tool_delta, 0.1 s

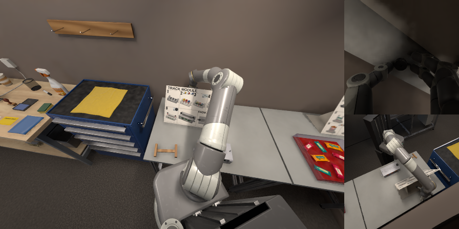R 169 760 773, 1 100 6, -93 3 -36, 40, tips 0 -33 176, 30 30 178, 0 30 178, -30 125 157. Base. Camera 788, 0 78 63, 100 0 0

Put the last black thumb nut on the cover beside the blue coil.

R500500502500500500501t500499500i500500500m500500500r500500500 B500500500
